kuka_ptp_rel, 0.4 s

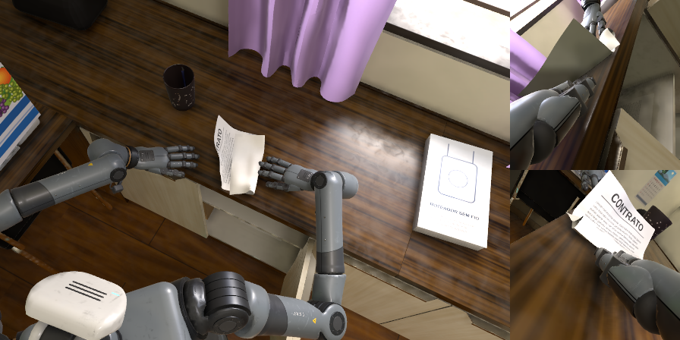R joints -28 46 39 108 96 -77 -60, 368 -519 727, 18 10 -98, 74 64 20, 30, tips 58 103 74, 33 143 96, 6 156 99, -22 144 97. L joints 79 29 -83 89 103 -31 -34, 528 -175 746, 9 -21 -97, 10 97 -20, 28, tips 58 -103 74, 33 -142 96, 6 -153 101, -22 -144 97. Torso joints 492. Camera -48 -201 1883, 39 -19 -90, -33 -94 5

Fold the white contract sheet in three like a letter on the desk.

R: PTP_REL {A1 0.01, A2 0.01, A3 0.01, A4 -0.05, A5 0.01, A6 -0.02, A7 0.00}
R: GRIP(23.9)
R: SET_index({index_x -0.2, index_y -0.9, index_z 0.6})
R: SET_middle({middle_x 0.0, middle_y -1.6, middle_z -0.3})
L: PTP_REL {A1 0.00, A2 -0.09, A3 0.03, A4 -0.10, A5 0.05, A6 -0.06, A7 -0.06}
L: GRIP(27.8)
